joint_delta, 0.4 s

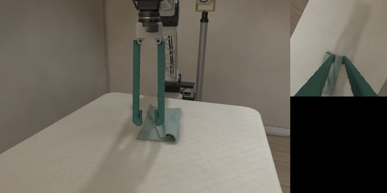R joints -9 43 45 0 92 -11, 1070 162 922, -1 0 -100, 34 -94 0, 40. Torso joints 160. Camera 1768 397 1237, -90 -32 -31, -34 94 0

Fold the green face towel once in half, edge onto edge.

R497475595501427436499
